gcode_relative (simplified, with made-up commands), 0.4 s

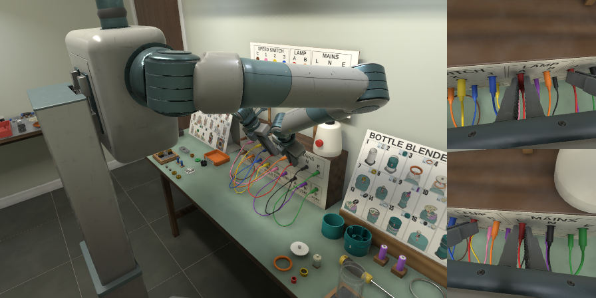R 636 -47 988, 49 23 -84, 0 -97 -26, 11. L 635 67 988, 50 -18 -85, 0 -98 21, 11. Camera -159 -741 1592, 49 74 -45, 81 -58 -7

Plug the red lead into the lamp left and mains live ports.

T1 G91 G1 X-1.8 Y0.1 Z0.3 A0.1 B0.3 C0.2 S27.3
T2 G91 G1 X-1.8 Y0.2 Z0.3 A-0.1 B0.2 C-0.1 S27.2
